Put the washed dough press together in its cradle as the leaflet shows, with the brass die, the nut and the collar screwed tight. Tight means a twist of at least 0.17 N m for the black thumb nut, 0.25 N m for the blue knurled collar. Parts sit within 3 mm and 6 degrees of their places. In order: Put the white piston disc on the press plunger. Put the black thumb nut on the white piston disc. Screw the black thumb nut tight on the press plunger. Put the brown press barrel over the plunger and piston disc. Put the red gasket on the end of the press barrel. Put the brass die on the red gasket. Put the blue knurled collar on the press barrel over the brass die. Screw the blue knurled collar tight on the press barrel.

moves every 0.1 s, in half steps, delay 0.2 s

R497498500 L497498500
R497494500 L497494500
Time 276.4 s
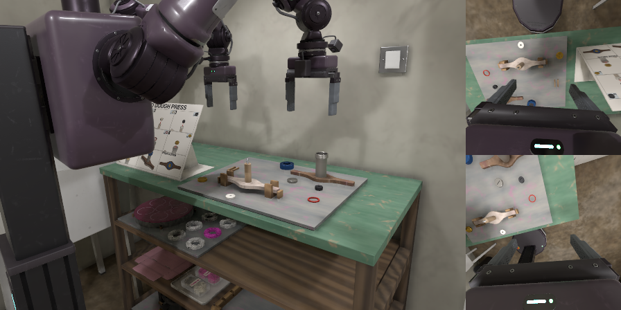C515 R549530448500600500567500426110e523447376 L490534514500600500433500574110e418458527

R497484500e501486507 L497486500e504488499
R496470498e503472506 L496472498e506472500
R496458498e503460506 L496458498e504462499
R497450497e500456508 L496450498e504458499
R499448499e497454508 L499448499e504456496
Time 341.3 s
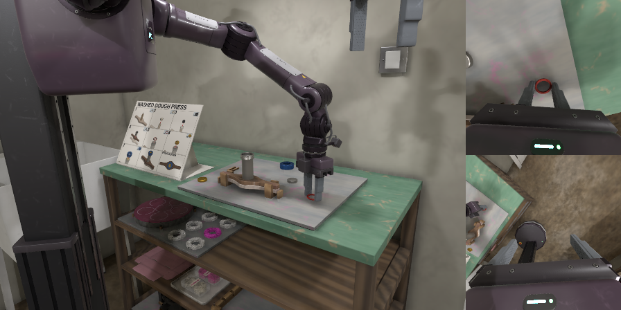C515 R555496370500600500515500401110e494414325 L557595472500600500545500411034e505483502

L427428538e459446579
L423434539e452454573
L420438541e447460568
L420440543
L419442545
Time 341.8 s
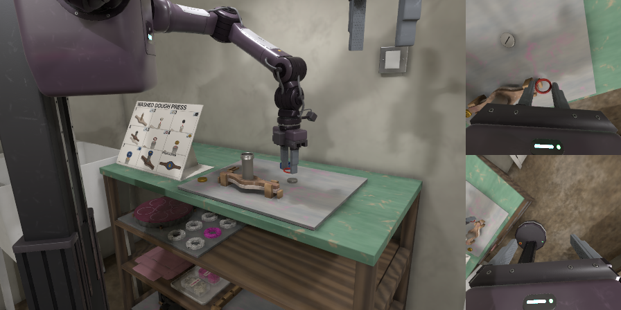C515 R555496371500600500515500401110e494414325 L539577481501600500545499410034e494469523

L417446548
L417460548
L421476545
L441498531
L465516518
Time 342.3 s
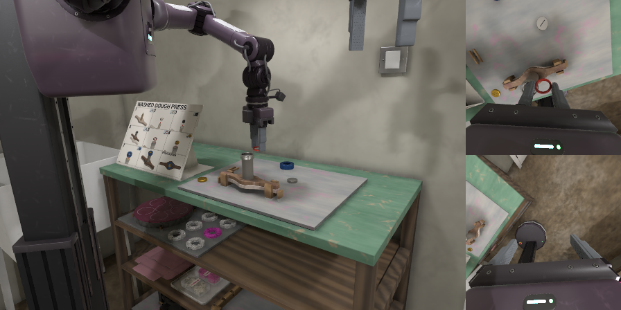C515 R555496371500600500515500401110e494414326 L517563494500600500545500410034e473462541

L484522506
L496516499e507500498
L499506498e507496498
hold
hold
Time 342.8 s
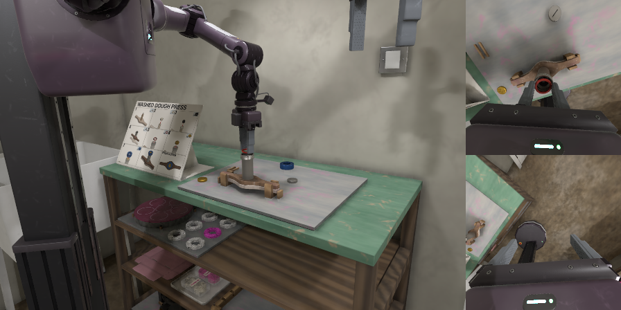C515 R555496371500600500515500401110e494414326 L510567497500600500545500411034e465463544

hold
hold
hold
L500500498
L501500496
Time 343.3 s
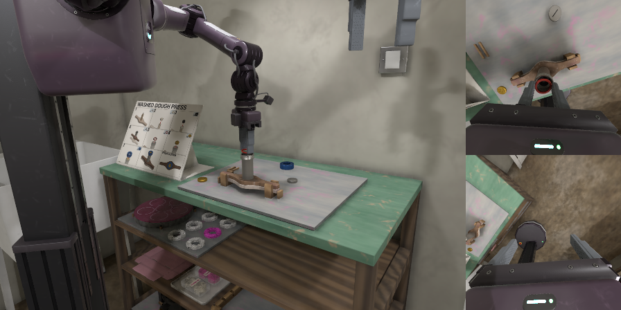C515 R555496371500600500515500401110e494414326 L510567497500600500545500411034e465463544

hold
hold
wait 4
L498500501
hold
L496504501
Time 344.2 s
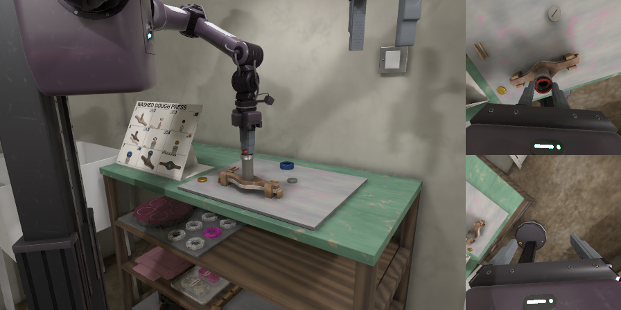C515 R555496371500600500515500401110e494414326 L511567497500600500545500410034e466463544

L496506501500500500515
L498506501500500500512
L498504500
L499502498
hold
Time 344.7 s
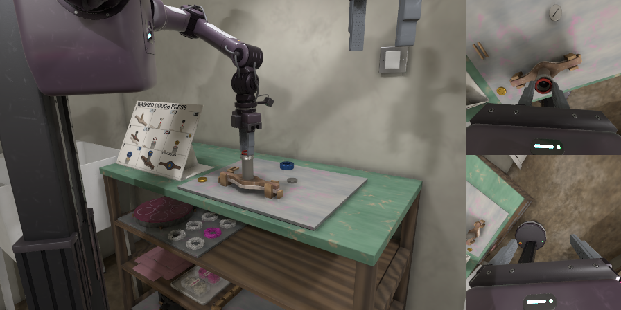C515 R555496371500600500515500401110e494414326 L510568498500600500545500411034e465463544

hold
hold
hold
hold
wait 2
L496498501
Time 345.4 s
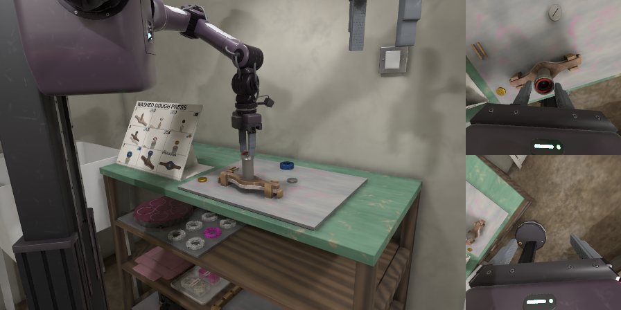C515 R555496371500600500515500401110e494414326 L510569497500600500545500410046e466463544

hold
hold
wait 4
L499500498500504500488
L499500496500506500500
hold
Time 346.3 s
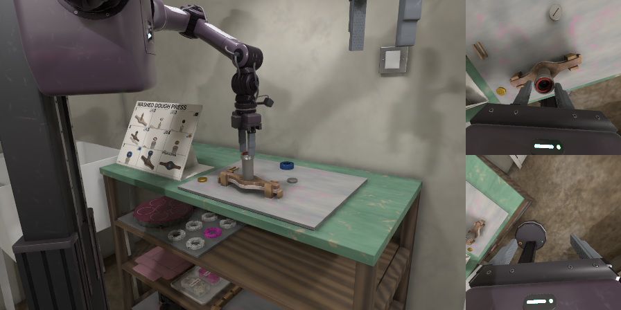C515 R555496371500600500515500401110e494414326 L510569497500600500544500410046e465463544

L499498498500502500500
hold
hold
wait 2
L498498500500500498514
L498498500500500498503
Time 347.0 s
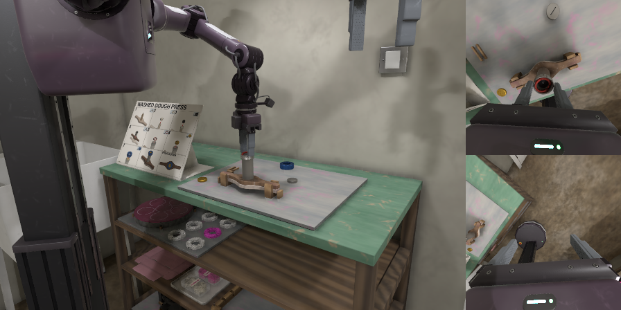C515 R555496371500600500515500401110e494414326 L510569497500600500542500409043e466463544

hold
hold
hold
hold
hold
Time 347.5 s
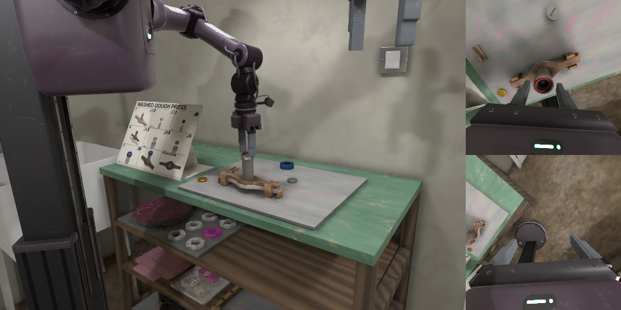C515 R555496371500600500515500401110e494414326 L510568497500600500541500409053e465463544

hold
L497498497500538500500
L499496498500578500489
L500496500500590500500
L500498500500584500500
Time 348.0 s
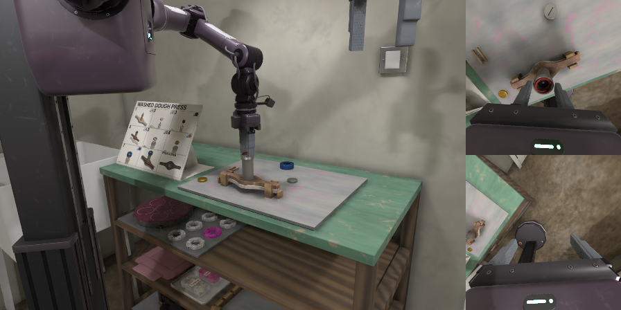C515 R555496371500600500515500401110e494414326 L510569497500600500538500407046e466463544

L500498500500552500500
L498500500500518500500
hold
hold
L498498500500498500511
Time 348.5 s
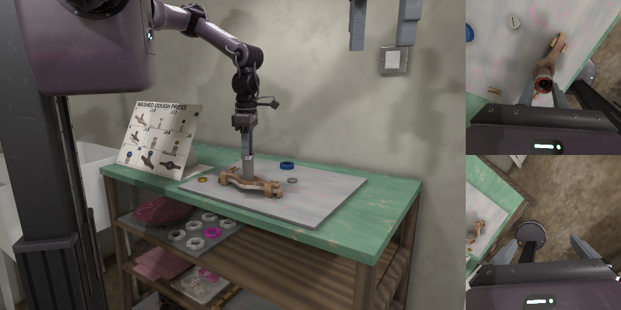C515 R555496371500600500515500401110e494414326 L511568497500600500473500404035e466462544

hold
hold
hold
hold
hold
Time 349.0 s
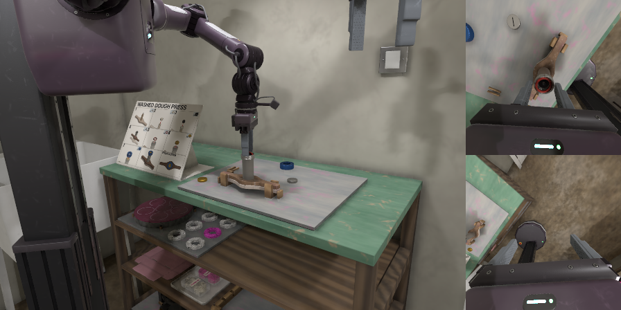C515 R555496371500600500515500401110e494414326 L511568497500600500474500404046e466462544

hold
hold
L497494497
L497490497500500500462
L499490498
L499496498
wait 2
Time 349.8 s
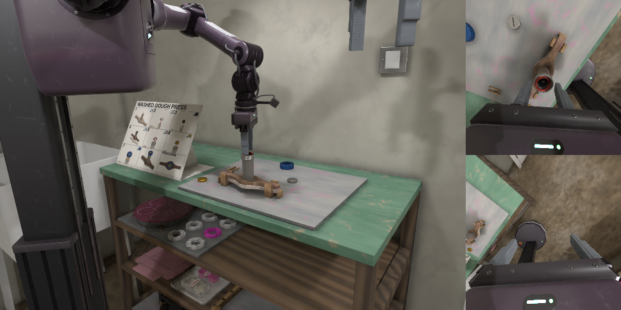C515 R555496371500600500515500401110e494414326 L510567497500600500474500403046e466462544

hold
hold
hold
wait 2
L498502500
L498508500
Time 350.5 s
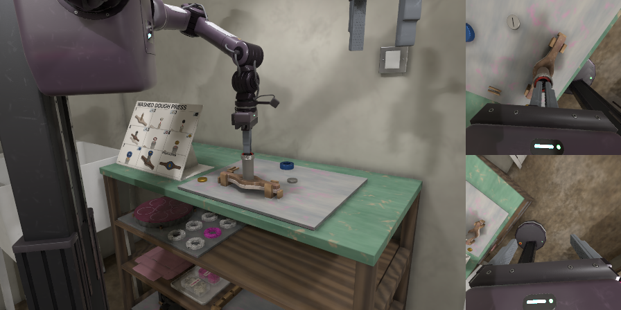C515 R555496371500600500515500401110e494414326 L510567497500600500474500404006e466462544

L498508500
L498508500
L498510500
L498512500
hold
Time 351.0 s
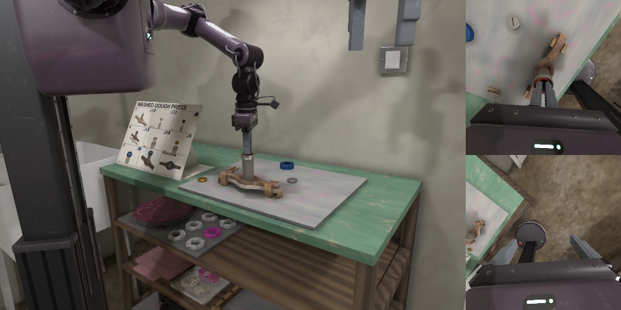C515 R554496371500600500515500401110e494414326 L511568497500600500474500403006e467462544

hold
L498500500500490500500
L498492500500476500500
L496490499498464500500
L495494497499458498539
L495498497500460498500
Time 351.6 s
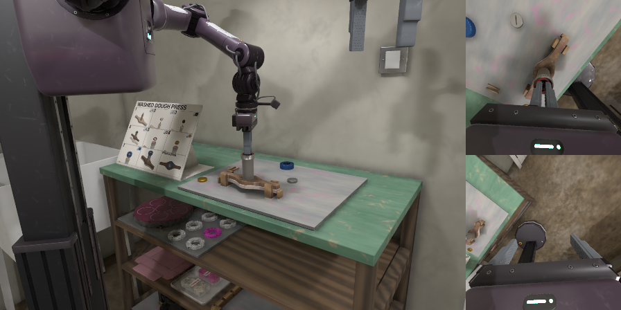C515 R555496371500600500515500401110e494414326 L511568497499600501482501402006e467463544

L499498498500466500500
L500498500500480500500
hold
hold
L498498500500500500500
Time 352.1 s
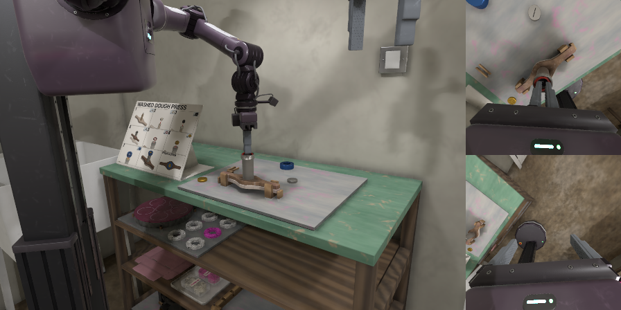C515 R555496371500600500515500401110e494414326 L511567497500600500514500401014e465464544

hold
hold
hold
hold
L499504498e512494495
L497508497500500500489
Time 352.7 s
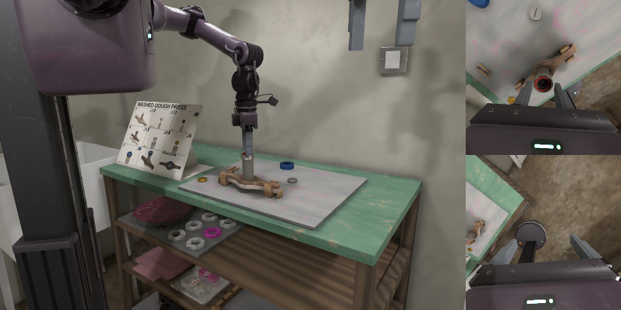C515 R555496371500600500515500401110e494414326 L511567497500600500515500401045e465464544

hold
L496502499
hold
hold
hold
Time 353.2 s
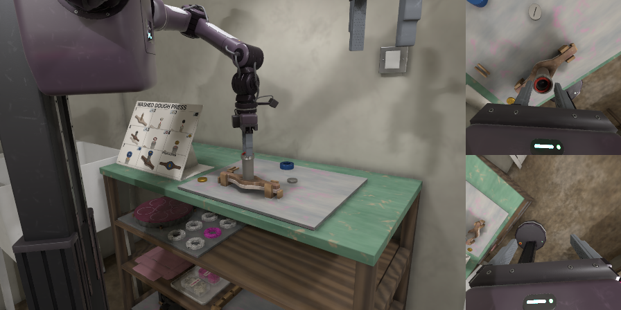C515 R555496371500600500515500401110e494414326 L511568496500600500515500401045e466463544

hold
hold
L499500498500500500512
hold
hold
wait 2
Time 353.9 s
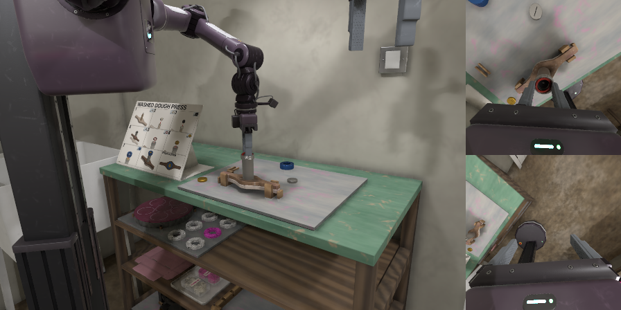C515 R555496371500600500515500401110e494414326 L510568497500600500515500401034e467463544

hold
hold
hold
L498492500
L499486498
L501488486
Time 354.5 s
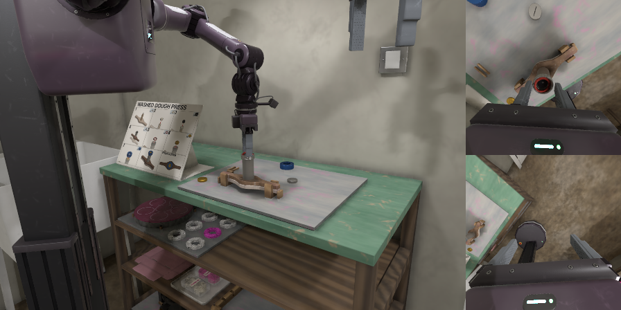C515 R555496371500600500515500401110e494414326 L510569496500600500515500401046e466463544

L505494472
L504500468
L503502470
L500504482
hold
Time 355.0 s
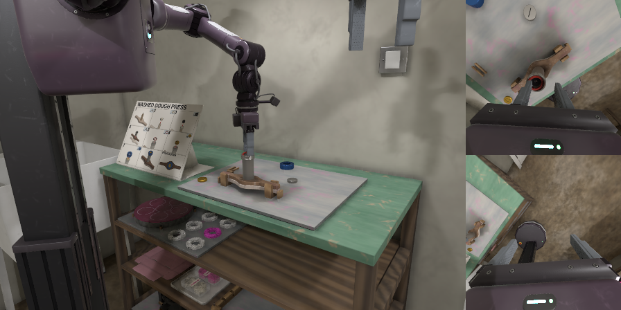C515 R555496371500600500515500401110e494414326 L511567492500600500515500401046e470463542

L496502501
hold
hold
hold
L499504498
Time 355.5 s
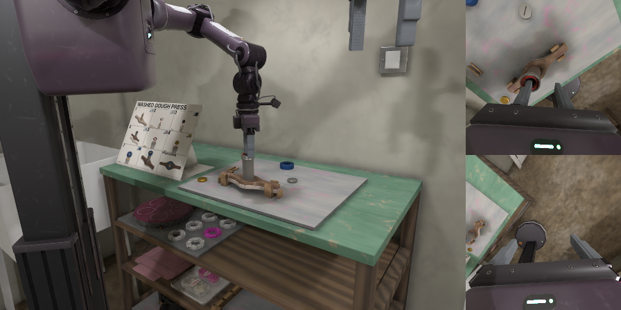C515 R555496371500600500515500401110e494414326 L512568490500600500515500401046e472463541

L498510500
L498514500
L496514499
hold
L498500500
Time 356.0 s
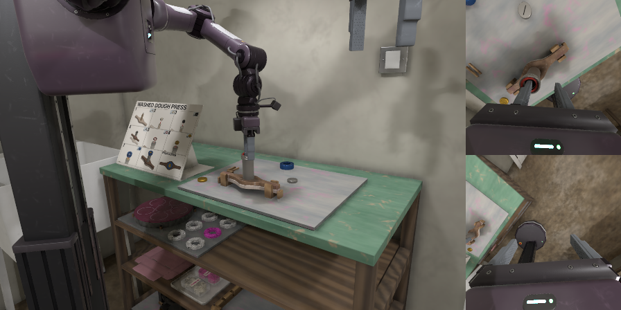C515 R555496371500600500515500401110e494414326 L512570490500600500515500401046e473464541

hold
hold
L501498496
L501496494
L499494496
L499494496
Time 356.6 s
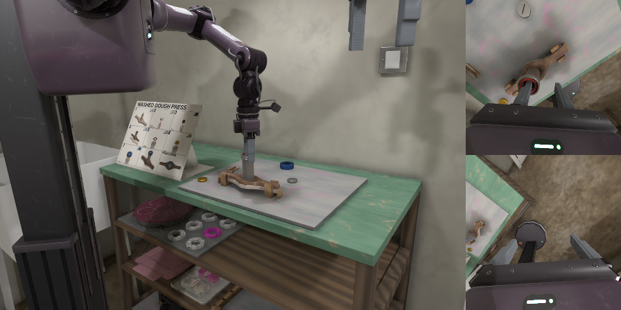C515 R555496371500600500515500401110e494414326 L512571489500600500515500401046e473465541

L499494496
L501492494
L501494496
hold
hold
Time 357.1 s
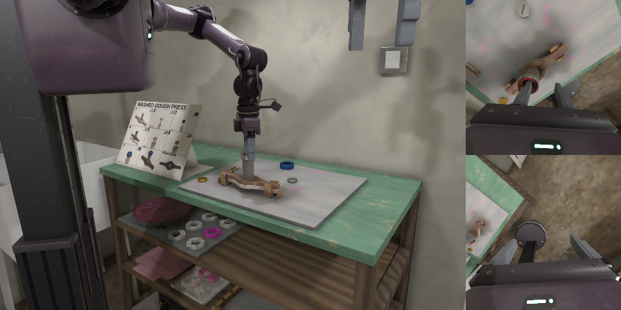C515 R555496371500600500515500401110e494414326 L512570489500600500515500401046e474464540

hold
L499490498
L498482500500500498468
L495482513510500500500
L491486529518500502500
L491490539524500504500
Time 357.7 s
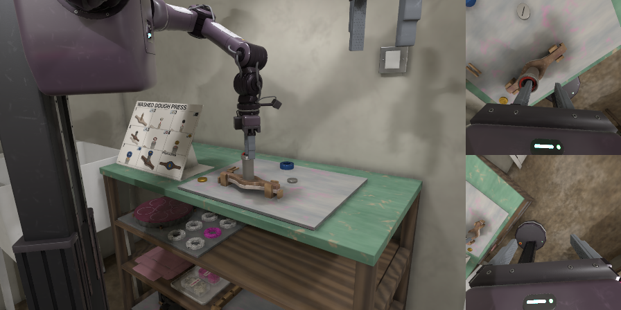C515 R555496371500600500515500401110e494414326 L512568489500600500515500401046e473464541

L492492541526500504500
L492498533524500504500e534488477
L495502521518500502500e529494480
L498500510510500502500
L496500501
